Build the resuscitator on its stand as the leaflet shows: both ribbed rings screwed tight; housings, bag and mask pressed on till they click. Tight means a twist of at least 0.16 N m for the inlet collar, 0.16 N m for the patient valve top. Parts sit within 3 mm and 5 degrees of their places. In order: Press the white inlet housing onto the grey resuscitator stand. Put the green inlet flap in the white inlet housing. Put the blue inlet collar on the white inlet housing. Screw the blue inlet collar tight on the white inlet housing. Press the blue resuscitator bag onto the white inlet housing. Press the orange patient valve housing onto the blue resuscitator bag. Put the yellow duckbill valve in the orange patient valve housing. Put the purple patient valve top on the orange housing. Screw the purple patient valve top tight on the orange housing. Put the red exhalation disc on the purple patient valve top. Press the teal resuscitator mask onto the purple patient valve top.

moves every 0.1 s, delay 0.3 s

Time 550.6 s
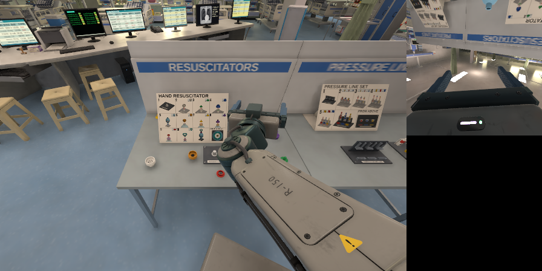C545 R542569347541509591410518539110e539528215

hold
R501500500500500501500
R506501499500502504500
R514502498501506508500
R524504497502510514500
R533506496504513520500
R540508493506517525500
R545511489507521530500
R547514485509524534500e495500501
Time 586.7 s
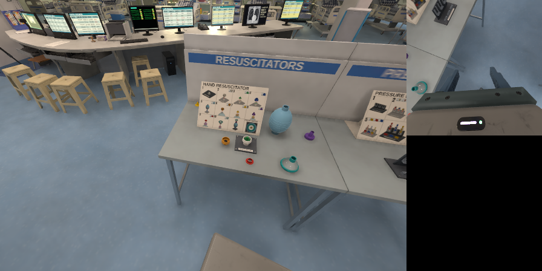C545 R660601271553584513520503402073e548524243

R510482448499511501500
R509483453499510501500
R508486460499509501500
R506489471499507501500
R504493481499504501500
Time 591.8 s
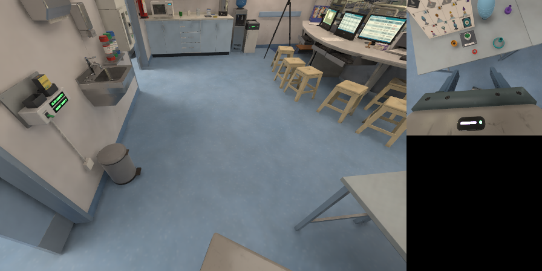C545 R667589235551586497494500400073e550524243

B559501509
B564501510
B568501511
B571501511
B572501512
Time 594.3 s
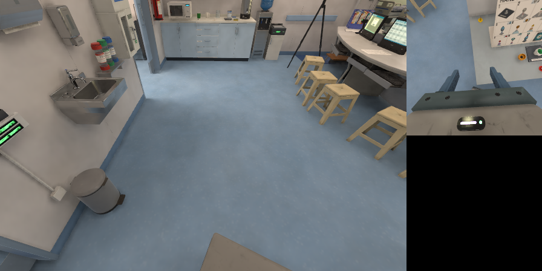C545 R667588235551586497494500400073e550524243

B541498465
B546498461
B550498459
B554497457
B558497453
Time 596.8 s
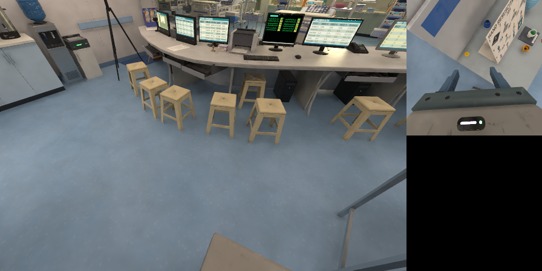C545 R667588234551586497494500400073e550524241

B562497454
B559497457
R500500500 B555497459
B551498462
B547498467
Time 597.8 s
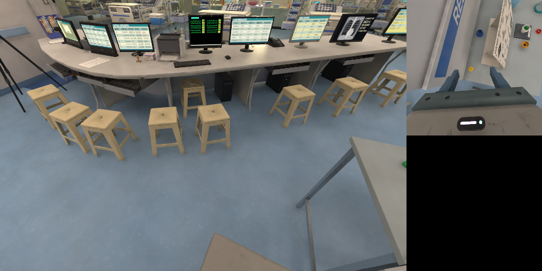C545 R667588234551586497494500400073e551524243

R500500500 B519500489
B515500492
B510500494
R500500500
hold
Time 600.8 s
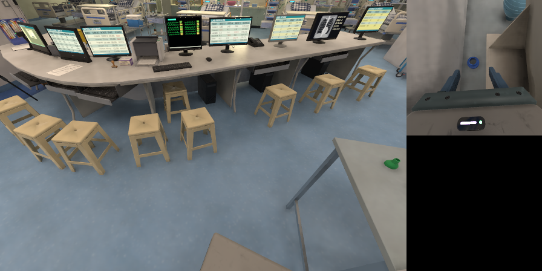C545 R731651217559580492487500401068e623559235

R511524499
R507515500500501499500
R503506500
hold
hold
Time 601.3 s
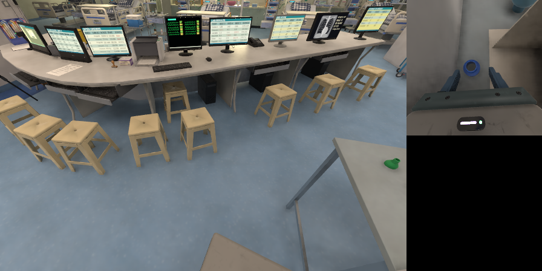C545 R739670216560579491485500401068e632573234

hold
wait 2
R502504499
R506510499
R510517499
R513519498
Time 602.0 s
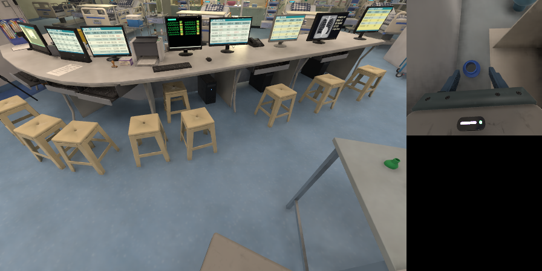C545 R740671216561579490485500401068e633573234

R513518498
R511514498
R507510499
R504506499
R502503499
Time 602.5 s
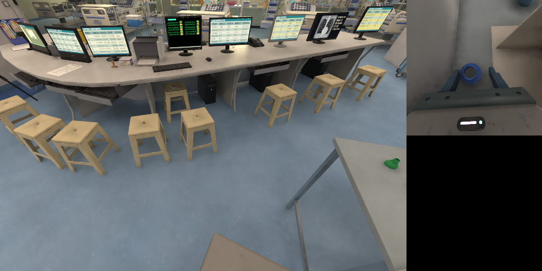C545 R746680215561579490485500401068e637584234

hold
hold
R500499501500500500460
R500499501500500500460
R500500500500500500476
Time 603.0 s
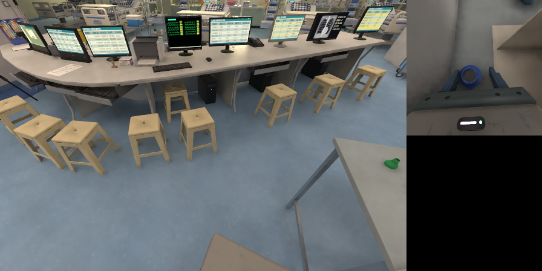C545 R747681215561579490485500401065e638586233

hold
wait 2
R499493501500499500500
R497483501
R495467502500498500500
R493456503500497500500
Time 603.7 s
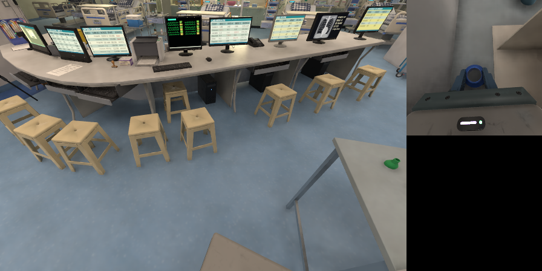C545 R747681215561579490485500401038e638585233

R492448503500496500500
R491446502500496500500
R491445503500496500500
R491445503500496500500
R491445503500496501500
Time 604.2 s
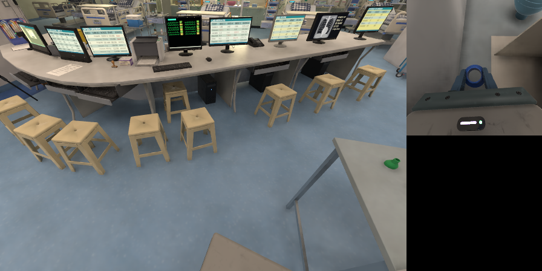C545 R743658216562579494490500400038e630570232

R492445503500496501500
R492445503500496500500
R491446503500496500500
R491445503500496500500
R492445503500496500500e483484496
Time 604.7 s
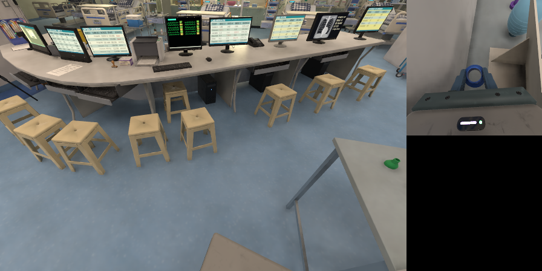C545 R739632218561579498497500400038e619555232

R492445503500497500500
R491445502501497500500
R491446504500496500500
R492446503500496500500
R492445503500496500500
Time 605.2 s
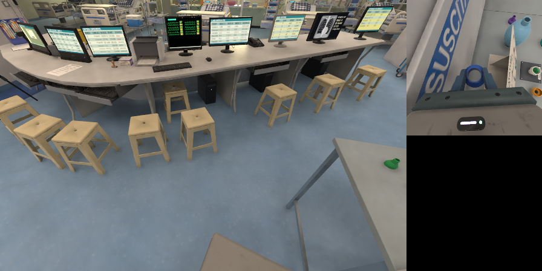C545 R735604219562579502503500400038e611547231

R491445503500496500500
R491446503500496500500
R491448504500496500500
R490452507500496500500
R488456512500496500500
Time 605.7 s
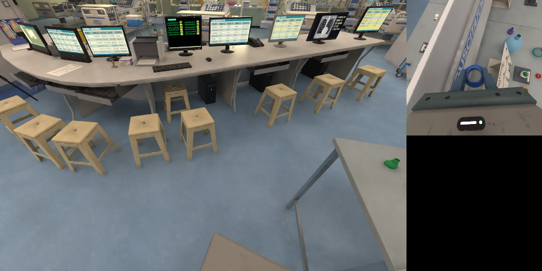C545 R730575221561579506511500401038e609546230

R485463518500496500500
R483470523500496500500
R480477530500496500500
R477483536500496500500
R475491541500496500500
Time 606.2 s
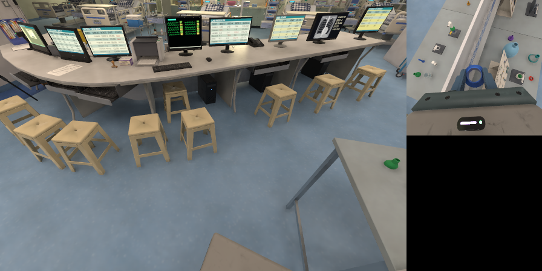C545 R723551228561579511518500402038e611547232

R473496545500496500500
R472499548500497500500
R471500548500497500500
R471500548500496501500
R471500548500496501500
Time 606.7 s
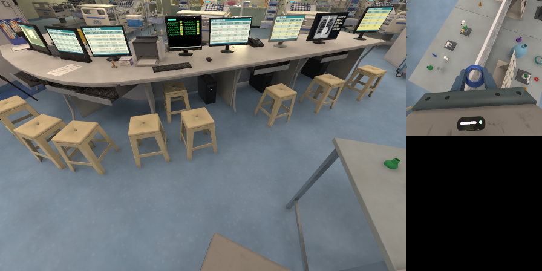C545 R712546247560579515524500403038e594535240

R472500549500496500500
R472500549500496500500
R471500548501496500500
R472500547501496500500
R473502547500496500500
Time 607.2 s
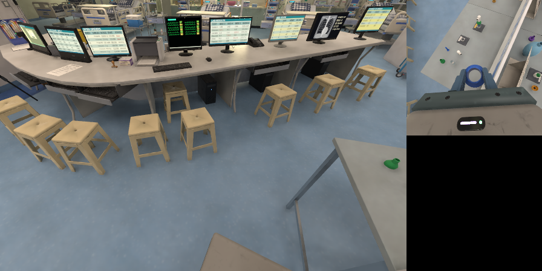C545 R697546273559579518531499405038e579529246

R475505545500496501500
R479512542500496501500
R483517538500496500500
R487524534500496500500
R491530530500496500500
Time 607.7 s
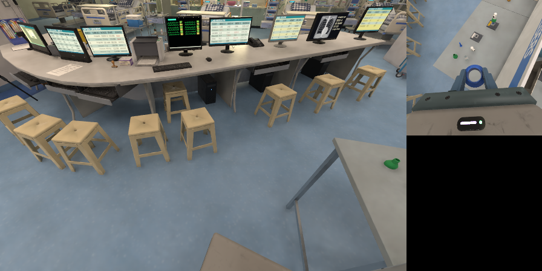C545 R683547297557579523537500407038e571527250

R495538525500496500500
R499544522500496500500
R501549520500496500500
R503551518500496500500
R504552517500496500500
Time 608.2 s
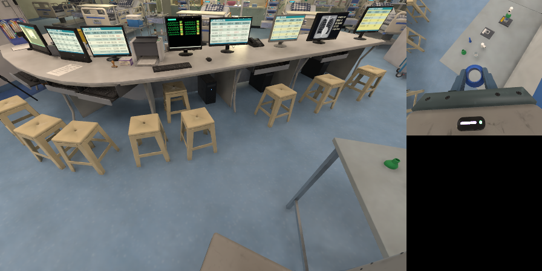C545 R677563313556579527544500410038e570527252

R504551518501496500500e517506505
R504552518501496500500e520507506
R504551516500496500500
R503545515500497500500
R502538513500497500500
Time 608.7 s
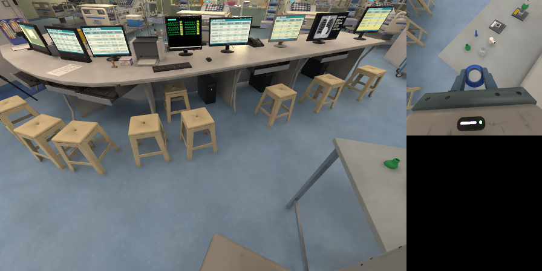C545 R679590323553579531550500413038e577529255

R502526508
R501516505
R500506502
R500502500
hold
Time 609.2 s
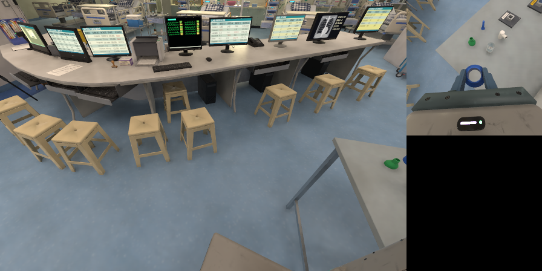C545 R680610329552579533554500416038e584532259

R500500500
hold
hold
hold
hold
hold
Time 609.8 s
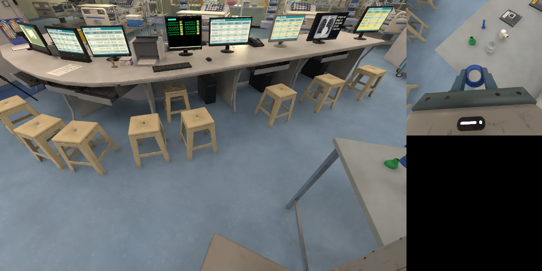C545 R680611330552579533554500416038e584533259

B499500501
B495500504
B489500508
R499499500 B482500513
B477500518
B471499522
B466499526
R499499500 B460499529
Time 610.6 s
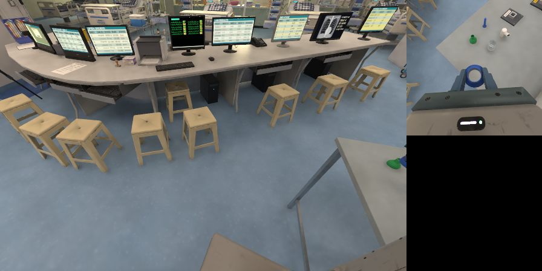C545 R680611330552579533554500416038e584533258

B455499532
B450498536
B446498540
R499500500 B442498542
B438497544
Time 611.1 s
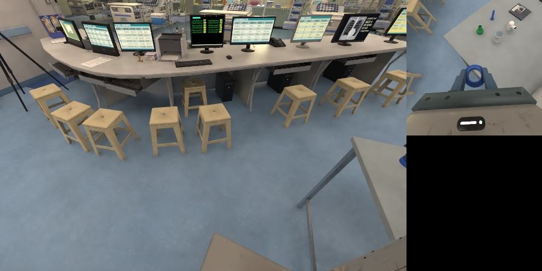C545 R680611330552579533554500416038e583533258

R500500500500499500500 B434497548
R499499500 B431497550
B429497551
B427496553
R500500500 B425496555
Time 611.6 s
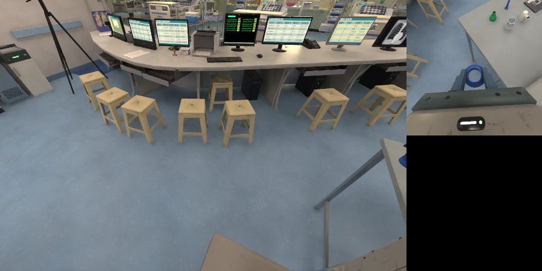C545 R680611330552579534555500416038e585533259

B424496555
B423496555
B423496555
B423496555
B424496555
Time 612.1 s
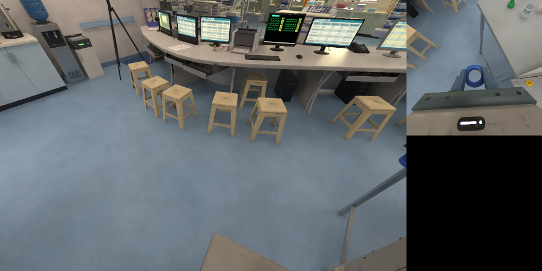C545 R680611330552579534555500416038e582532257

B425496554
B427496553
B429496551
B432496549
B435497546
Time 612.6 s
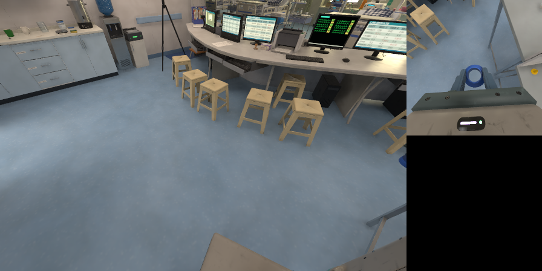C545 R680611330552579534555500416038e582532257

B438497543
B442497541
B446497539
B451498535
R501500500 B455498530
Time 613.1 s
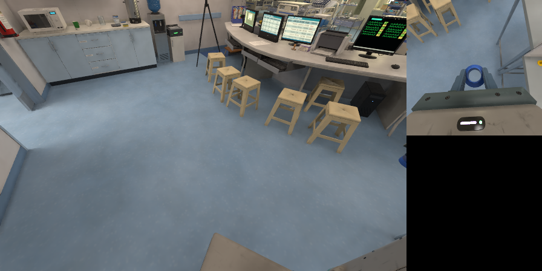C545 R680611330552579534555500416038e583532257

B460498527
B466498524
B472499518
R501501499 B477499513
B483499509
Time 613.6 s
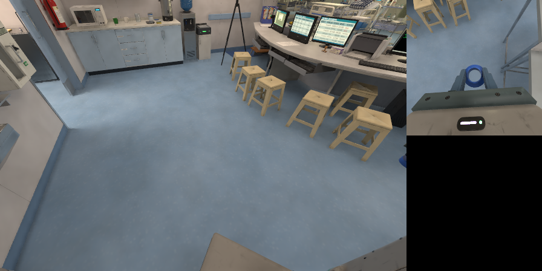C545 R680611330552579534555500416038e584532259

B489499507
B495499502
B494499500
B485499496
B471499491
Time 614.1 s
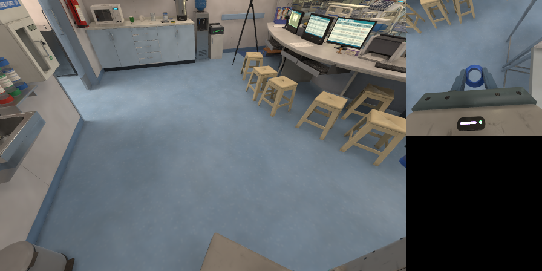C545 R680611330552579534555500416038e584532259

R499498498 B458500482
B448501475
R501499499 B441502471
R500499499 B436502471
R500499499500501500500 B434503471
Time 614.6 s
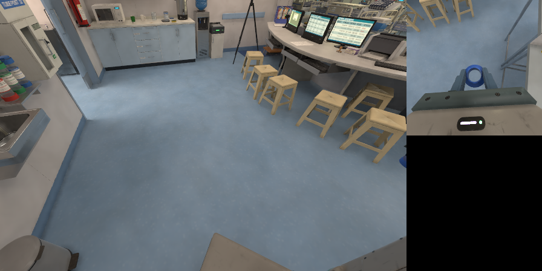C545 R680611330552579533555500416038e583532256

B434503473
R500500500 B438503475
B445502480
B455502483
R499501503 B466502488
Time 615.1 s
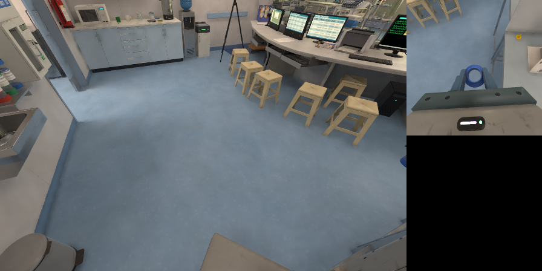C545 R681611330552579533554500416038e583533256

B478502492
B491502498
B497502494
B496502481
R501499498 B491502462
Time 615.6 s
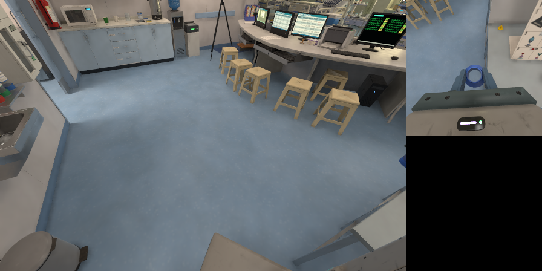C545 R680611330552579533554500416038e584533260

B487502447
R501500498 B485502438
B483503432
R500500499 B482503428
B482503428
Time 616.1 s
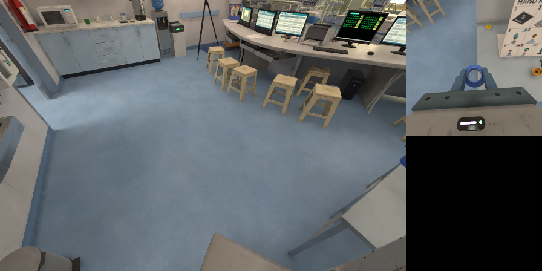C545 R681611330552579533554500416038e584533259

B483503432
B484502438
B487502446
B490502457
R500500502 B493502469
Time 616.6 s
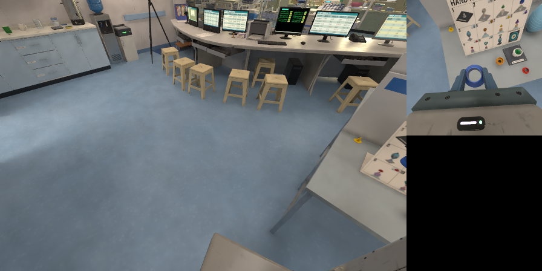C545 R681611329552579533554500416038e585533258

B497502484
R499500501 B504502491
R498500502 B516501485
R500500502 B529501469
R502501501 B542499450
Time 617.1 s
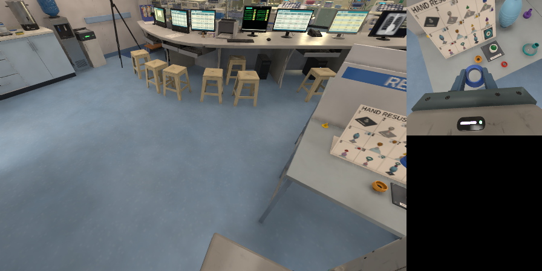C545 R681611330552579533554500416038e585533260

B552498437
R502501499 B560496431
B564495430
B565495430
B562495435
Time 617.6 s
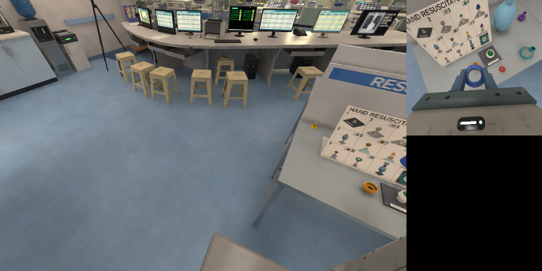C545 R681611330552579533554500416038e587533262

B557495442
B548496451
B537497464
R498499499 B523497478
R498498500
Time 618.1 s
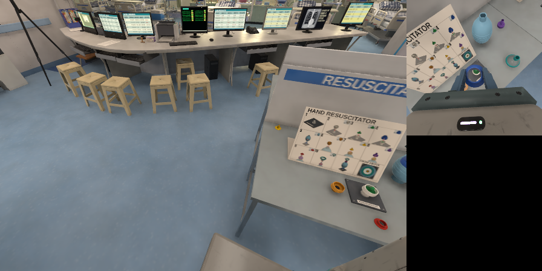C545 R681611329552579533554500416038e586533261

hold
hold
hold
R500501501
hold
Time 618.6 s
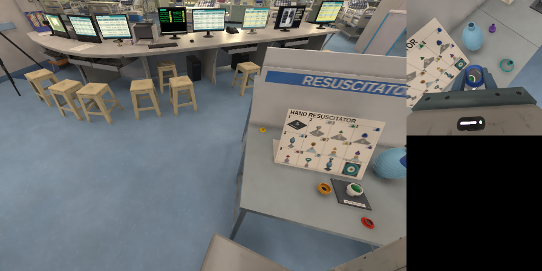C545 R681610330552579533554500416038e585533260

hold
hold
R500506501 B500500500
R499514502
R499527504500499500500
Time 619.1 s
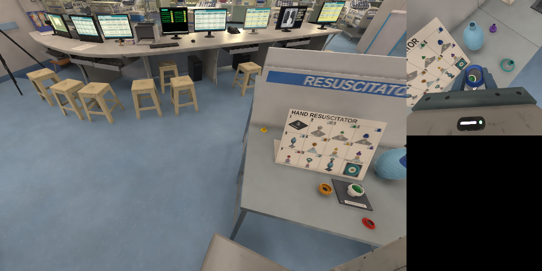C545 R680611330552579533554500416038e584533260

R499537505500498500500
R498545506500498500500
R497548508500498500500
R497549507500498500500
R498548507
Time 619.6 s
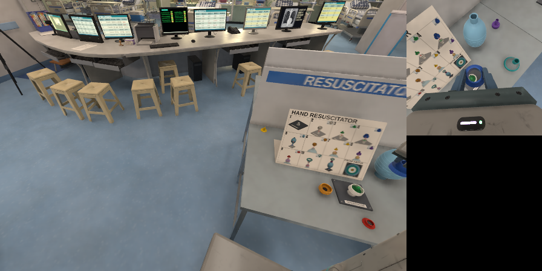C545 R680626332551579534556500417038e589536264

R498548507500498500500
R498546508
R498541506500498500500
R498533505
R498522502
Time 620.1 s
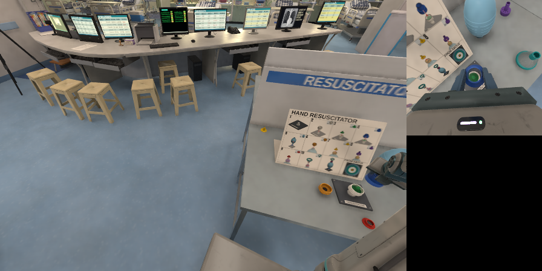C545 R679651336550579536558500419038e597544276

R499513502
R500506501
R500502500
hold
hold
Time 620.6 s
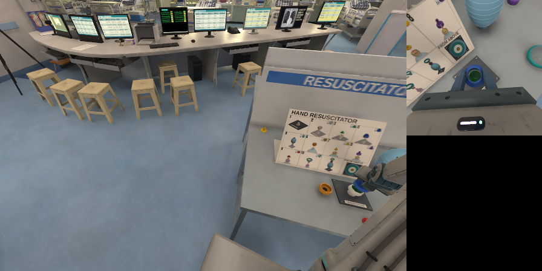C545 R678662338550579536559500420038e601550282

hold
R501505500501500500500
R501510501
R501513501
R500512501
R500509500
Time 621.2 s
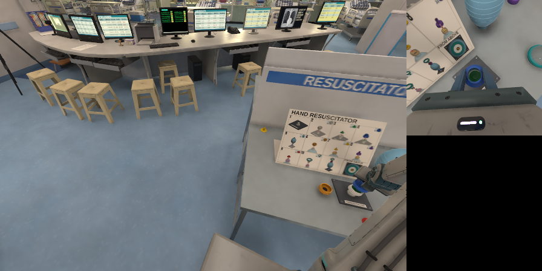C545 R678664337549579537559500420038e602551283

R500506500
hold
hold
hold
R500501500
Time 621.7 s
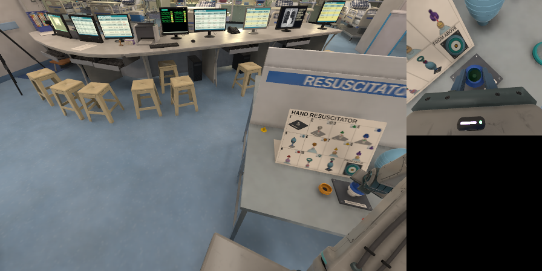C545 R678668338550579537559500420038e603553285

R500503500
hold
hold
hold
hold
R500501500501500501514
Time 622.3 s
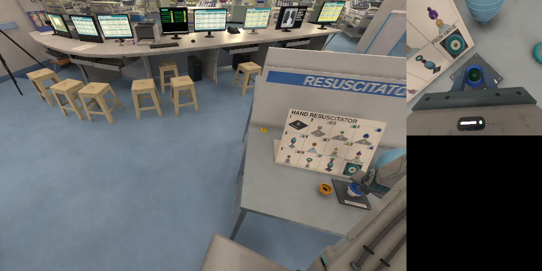C545 R678669338550579537559500420038e603554285

hold
R500500500500500500500
hold
R499498500
R498494498
R495487496
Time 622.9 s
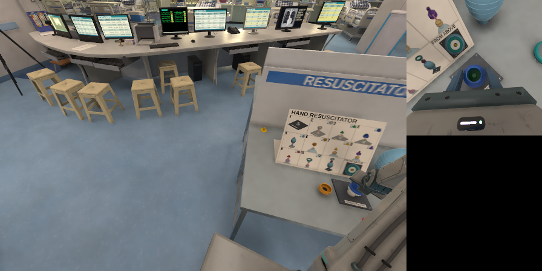C545 R678669338549579537560500420052e603554285

R490477493
R487470490
R488469491499500501500
R491472493497499503521
R495476497494496504500
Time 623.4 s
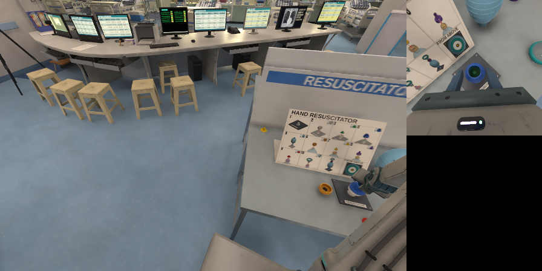C545 R674659335549579537559501420052e598547280

R499478498490492504500
R502481501486484502500
R505485503482476500500
R509491506479467498500
R511497509478459496500
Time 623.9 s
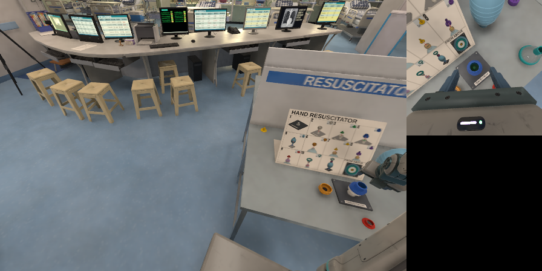C545 R673647333540587530572491432073e597541269

R511504508477452496500
R509509506477448496500
R505515504479446497500e533528494
R502519502480445498500e531529494
R500522499482444499500
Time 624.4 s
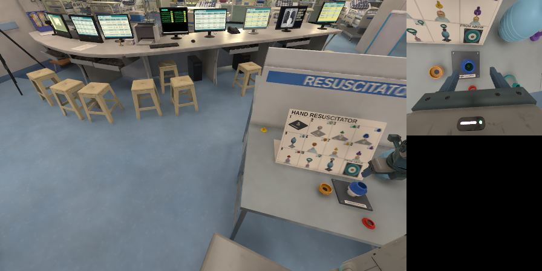C545 R677647337527594520596472502073e611550265

R499522500484445500500
R499523499487448502500
R499522499488453504500
R499521499490461505500
R499519500493470506500
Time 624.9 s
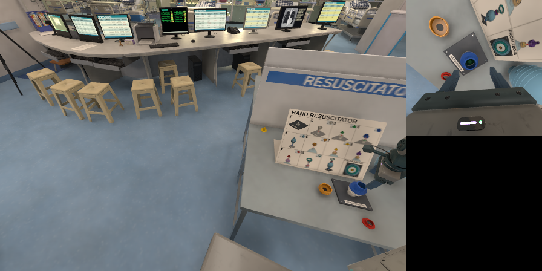C545 R677660337510599508540488591073e625566263

R499515500496481505500
R500510499497489503500
R499504500
hold
R500500500500500500500
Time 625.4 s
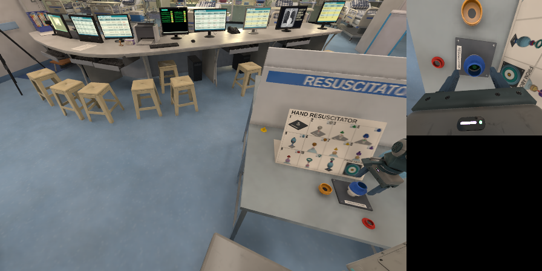C545 R677667336500600500501500600073e631577266

hold
R500500500
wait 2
R500504500
R500509500
R500514500
R501516500
